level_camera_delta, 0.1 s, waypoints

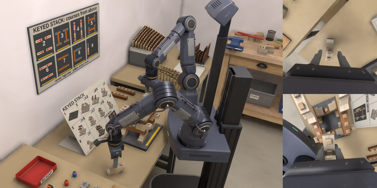R 102 871 1429, 1 100 -4, -77 3 63, 29. L -74 1022 1032, 0 100 0, -29 0 96, 52. Base. Camera 1105, 3 52 86, 100 -6 0

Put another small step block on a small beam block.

R503501481502491501471 L501500500500500500500 B500500501
